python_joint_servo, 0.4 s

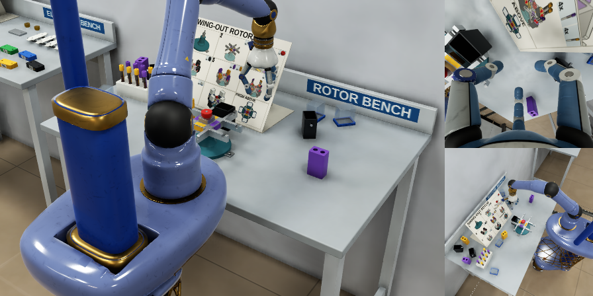R joints -32 42 -38 87 28 61 53, 576 67 155, 0 0 -100, 41 -91 0, 61, tips 0 -38 146, 34 20 147, -33 19 147. Torso joints 593. Base. Camera -790 -745 943, 69 49 -53, 57 -82 -1
arm.servo_j([-0.566, 0.732, -0.665, 1.516, 0.494, 1.064, 0.927])
arm.gripper.move(0.061)
arm.move_thumb(0.000, -0.038, 0.146)
arm.move_index(0.034, 0.020, 0.147)
arm.move_middle(-0.033, 0.019, 0.147)
torso.move(0.593)
base.move(0.000, 0.000, 0.000)

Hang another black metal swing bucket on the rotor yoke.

arm.servo_j([-0.280, 0.849, -0.550, 1.243, 0.451, 1.162, 0.476])
arm.move_thumb(0.000, -0.039, 0.146)
arm.move_index(0.033, 0.020, 0.147)
arm.move_middle(-0.033, 0.019, 0.146)
